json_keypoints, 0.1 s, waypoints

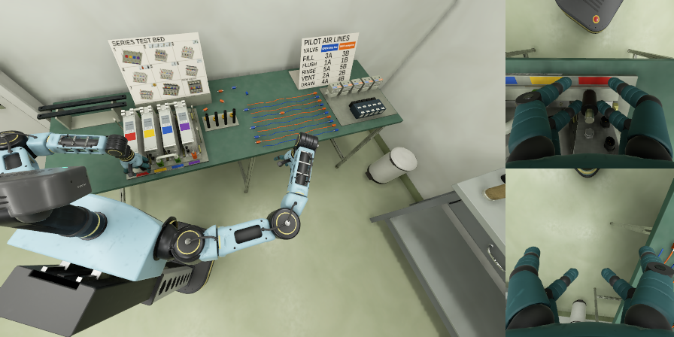R 489 -494 168, -6 7 -100, 74 68 0, 112, tips 19 -74 128, 19 73 128, -19 25 130, -19 -25 130. L 338 193 57, 0 0 -100, -53 85 0, 48, tips 19 32 131, 19 -32 131, -19 -17 129, -19 17 129. Base. Camera 67 -362 966, 43 3 -90, 25 -96 9
{"right": {"points": [496.1, -501.7, 287.5, 440.0, -538.4, 168.2, 537.1, -449.4, 167.8], "thumb": [19.0, -73.9, 128.0], "index": [18.6, 73.3, 127.8], "middle": [-18.6, 25.3, 130.2], "ring": [-18.6, -25.5, 130.5]}, "left": {"points": [338.4, 193.1, 176.6, 320.5, 222.4, 56.7, 356.5, 164.4, 56.5], "thumb": [18.6, 32.3, 131.1], "index": [18.6, -32.3, 131.2], "middle": [-18.6, -17.2, 128.9], "ring": [-18.6, 17.1, 128.7]}, "base": [0.0, 0.0, 0.000]}

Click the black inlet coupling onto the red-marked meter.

{"right": {"points": [497.0, -501.5, 287.3, 440.8, -538.3, 168.1, 537.9, -449.3, 167.6]}, "left": {"points": [338.1, 195.7, 180.0, 319.8, 223.9, 59.9, 356.3, 166.7, 60.1], "thumb": [18.6, 31.7, 131.1], "index": [18.6, -32.0, 131.2], "middle": [-18.6, -1.6, 122.8], "ring": [-18.6, 1.4, 122.6]}, "base": [0.1, 0.0, 0.000]}
